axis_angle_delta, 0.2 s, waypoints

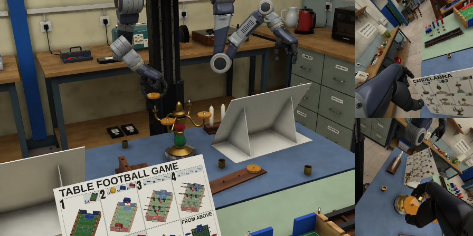R 200 -168 269, 0 0 -100, 26 97 0, 48, tips 15 15 124, 24 79 125, 6 79 125, -10 42 56, -22 42 51. L 303 400 367, 1 0 -100, -88 -47 0, 43, tips 15 -7 124, 15 -87 126, 6 -44 74, -10 -40 66, -21 -39 60. Base. Camera 1673 -650 811, -86 34 -39, 38 92 -3

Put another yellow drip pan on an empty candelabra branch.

right position: -0.1 0.3 -1.9; gripper: 3.3; thumb: 0.1 2.2 -0.4; index: -0.2 -1.2 -0.2; middle: 0.0 -1.1 -0.3; ring: 0.0 0.0 0.0; little: 0.0 0.0 0.0
left position: 0.0 0.0 0.0; rotation: -0.07 -1.00 0.03 0.1; thumb: 0.0 0.0 0.0; index: 0.0 0.0 0.0; middle: 0.0 0.0 0.0; ring: 0.0 0.0 0.0; little: 0.0 0.0 0.0
